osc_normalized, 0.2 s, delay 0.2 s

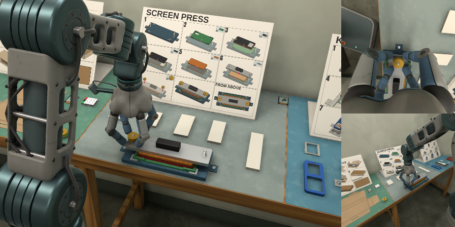R 540 178 59, 0 0 -100, 92 -40 0, 41, tips 0 -30 158, 30 0 157, 0 30 157, -30 0 157. Camera 21 -275 647, 67 43 -60, 55 -83 2

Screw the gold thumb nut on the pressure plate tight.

[0.000, 0.000, -0.003, 0.000, -0.001, 0.646, 0.48, 0.000, 0.000, 0.000, 0.000, 0.000, 0.000, 0.000, 0.000, 0.000, 0.000, 0.000, 0.000]
